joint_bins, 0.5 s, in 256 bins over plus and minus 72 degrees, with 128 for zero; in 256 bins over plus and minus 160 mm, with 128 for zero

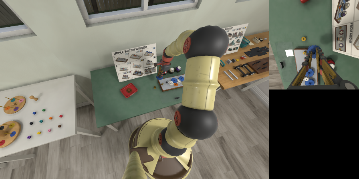R joints 11 14 34 91 1 41 70, 575 -107 117, 0 1 -100, 99 14 0, 13. Torso joints 254. Base. Camera 43 185 886, 47 -4 -88, -9 -100 0

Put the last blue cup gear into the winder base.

140 127 128 129 128 128 116 17 128 128 128 128
